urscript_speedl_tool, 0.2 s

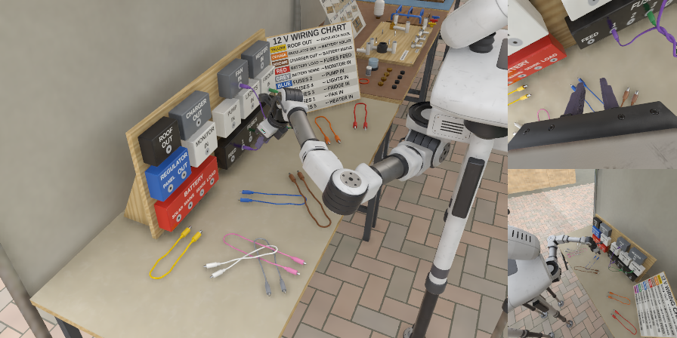R -10 852 1250, -38 87 32, 64 0 77, 28. Base. Camera 1051, -3 61 79, 100 4 0

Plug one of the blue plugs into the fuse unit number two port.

speedl(in_tool([-0.015, -0.015, 0.034, 0.06, 0.00, -0.11]), a=5)
rq_move(189)
set_base([0.000, 0.000, 0.00])
